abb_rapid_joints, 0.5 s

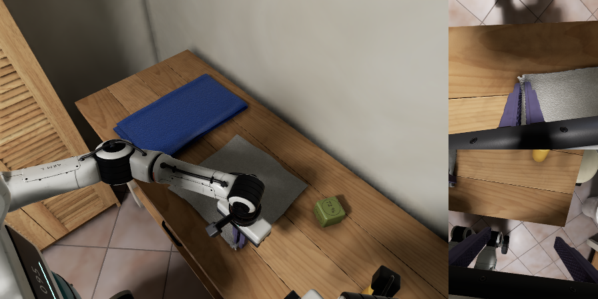R joints 120 64 -95 105 -72 107 -137, 406 -332 233, 0 0 -100, 0 -100 0, 128. L joints 77 -5 -79 58 71 -96 67, 510 -49 15, 0 4 -100, -10 99 4, 8. Torso joints 259. Camera 280 -288 813, 39 49 -78, 77 -64 -2
T_ROB_R: MoveAbsJ [119.7,64.0,-95.5,104.6,-71.6,107.0,-137.2], vmax, fine, tool0;
T_ROB_R: g_MoveTo 128.0;
T_ROB_L: MoveAbsJ [77.2,-5.2,-78.5,58.2,71.3,-96.0,67.1], vmax, fine, tool0;
T_ROB_L: g_MoveTo 7.9;
Set_torso [259.1];

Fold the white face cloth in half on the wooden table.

T_ROB_L: MoveAbsJ [79.7,-4.0,-76.6,60.4,72.7,-100.0,67.7], vmax, fine, tool0;
T_ROB_L: g_MoveTo 2.0;
